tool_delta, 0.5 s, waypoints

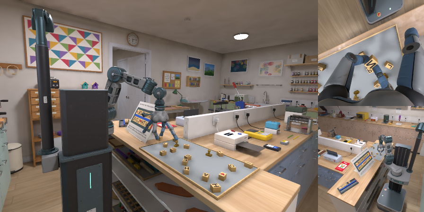R 9 302 931, 1 100 0, 52 -1 85, 20, tips 0 -19 158, 114 0 146, 0 20 158, -114 0 146. Base. Camera 417, 0 13 99, 100 -3 0

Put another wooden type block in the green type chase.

R643541470500501477486t500503499i500500499m500495498r500500499 B500500500
